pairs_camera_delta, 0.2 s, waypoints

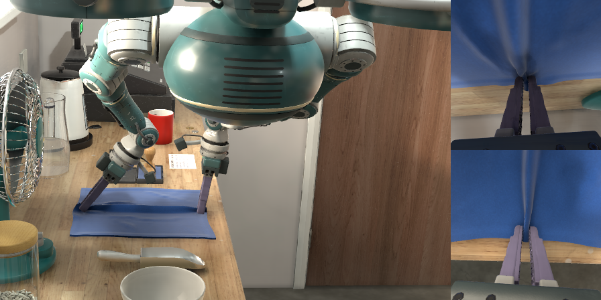R -58 139 1747, -20 93 30, -5 -32 95, 10. L -335 131 1722, -63 75 19, 11 32 -94, 8. Camera 697, 5 -95 -31

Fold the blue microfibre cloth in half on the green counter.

R: position x=+2 y=+1 z=+0 grip=-5 | L: position x=+1 y=+2 z=-1 rotation rx=-0.1 ry=+0.2 rz=-0.3 grip=+1
